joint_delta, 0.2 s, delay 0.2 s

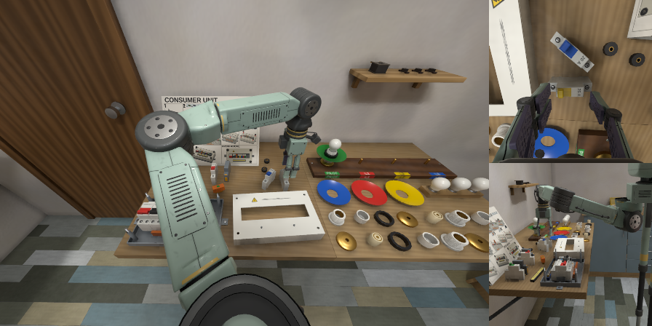R joints -34 109 85 102 70 91 18, 686 -161 92, 0 0 -100, 100 6 0, 58. Torso joints 581. Base. Head 0 42. Camera 240 0 517, 74 0 -67, 0 -100 0

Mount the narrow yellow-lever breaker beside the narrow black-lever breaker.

R498480524521527472490500 B500500500
